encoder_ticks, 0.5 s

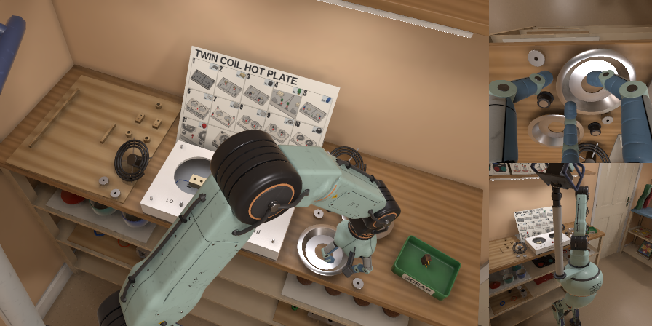R joints 44 25 105 9 45 -109, 335 -334 70, 1 1 -100, 51 86 1, 48, tips 0 -34 147, 27 16 147, -26 15 147. Torso joints 275. Base. Camera -177 -218 1030, 57 17 -80, 35 -94 5
2552,2332,3245,2148,2555,805,48,0,-34,147,27,16,147,-26,15,147,275,0,0,2048

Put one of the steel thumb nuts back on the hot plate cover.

2595,2399,3166,2140,2569,671,43,0,-30,147,25,15,147,-25,15,147,275,0,0,2048
